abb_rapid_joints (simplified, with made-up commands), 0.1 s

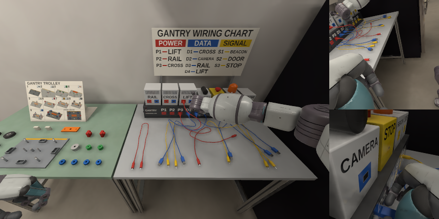R joints 103 39 -99 86 39 -89 151, 881 -305 45, 45 1 -89, 6 -100 2, 10, tips 20 38 131, 26 81 135, 9 56 79. L joints 88 115 -86 134 127 -55 -55, 295 413 143, -22 -13 -97, -50 86 0, 11, tips 24 -36 133, 26 -81 135, 8 -54 93. Torso joints 479. Base. Head 0 37. Camera 202 -1 605, 80 0 -60, 0 -100 0
T_ROB_R: MoveAbsJ [102.8,38.8,-99.2,85.5,39.2,-88.8,150.5], v10, fine, tool0;
T_ROB_R: g_MoveTo 10.0;
T_ROB_R: Set_thumb [19.7,38.4,131.1];
T_ROB_R: Set_index [25.8,81.3,134.8];
T_ROB_R: Set_middle [8.8,56.2,78.5];
T_ROB_L: MoveAbsJ [88.2,115.4,-85.7,134.0,126.6,-54.7,-55.4], v10, fine, tool0;
T_ROB_L: g_MoveTo 11.5;
T_ROB_L: Set_thumb [24.2,-35.7,133.3];
T_ROB_L: Set_index [26.0,-80.9,135.1];
T_ROB_L: Set_middle [8.5,-54.2,93.4];
Set_torso [478.6];
Set_base [0.0,0.0,0.0];
Set_head [0.0,37.1];

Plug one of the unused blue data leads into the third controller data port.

T_ROB_R: MoveAbsJ [103.3,39.8,-98.6,88.3,39.4,-90.9,151.0], v150, fine, tool0;
T_ROB_R: g_MoveTo 18.9;
T_ROB_R: Set_thumb [21.6,31.4,133.1];
T_ROB_R: Set_index [25.2,84.9,136.3];
T_ROB_R: Set_middle [8.8,56.2,78.6];
T_ROB_L: MoveAbsJ [88.2,115.5,-85.8,134.0,126.7,-54.7,-55.5], v20, fine, tool0;
T_ROB_L: g_MoveTo 11.4;
T_ROB_L: Set_thumb [24.1,-35.8,133.3];
T_ROB_L: Set_index [25.7,-80.4,135.3];
T_ROB_L: Set_middle [8.4,-54.3,93.8];
Set_base [0.3,0.0,0.0];
Set_head [-0.2,37.1];
